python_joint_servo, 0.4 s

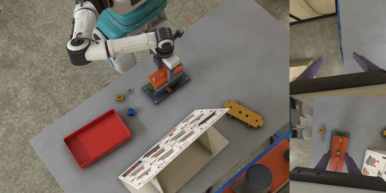R joints 118 41 -103 103 -68 91 -27, 435 -176 1020, 0 0 -100, 100 -4 0, 56. L joints -35 134 26 72 129 -86 4, 494 453 1058, 0 0 -100, 0 -100 0, 128. Torso joints 331. Base. Camera 1082 -727 2562, -36 24 -90, 65 76 -6
right.servo_j([2.061, 0.707, -1.800, 1.803, -1.190, 1.584, -0.475])
right.gripper.move(0.056)
left.servo_j([-0.613, 2.343, 0.449, 1.256, 2.247, -1.497, 0.067])
left.gripper.move(0.128)
torso.move(0.331)
base.move(0.000, 0.000, 0.000)

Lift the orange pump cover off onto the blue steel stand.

right.servo_j([2.111, 0.700, -1.807, 1.783, -1.148, 1.605, -0.488])
right.gripper.move(0.046)
left.servo_j([-0.609, 2.343, 0.450, 1.255, 2.247, -1.501, 0.067])
torso.move(0.329)
